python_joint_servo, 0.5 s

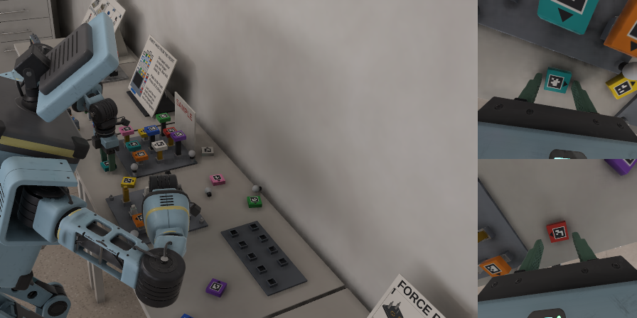R joints 98 62 -78 136 80 -93 81, 359 -251 59, 0 0 -100, -14 -99 0, 57. L joints 123 65 -115 133 -102 74 75, 361 279 20, 0 0 -100, 10 -100 0, 58. Torso joints 402. Base. Camera -59 -1319 1114, 43 72 -55, 88 -48 6
right.servo_j([1.709, 1.089, -1.370, 2.369, 1.394, -1.616, 1.405])
right.gripper.move(0.057)
left.servo_j([2.150, 1.142, -2.009, 2.328, -1.778, 1.291, 1.304])
left.gripper.move(0.058)
torso.move(0.402)
base.move(0.000, 0.000, 0.000)

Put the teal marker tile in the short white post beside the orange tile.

left.servo_j([2.136, 1.136, -2.013, 2.323, -1.794, 1.281, 1.309])
left.gripper.move(0.052)
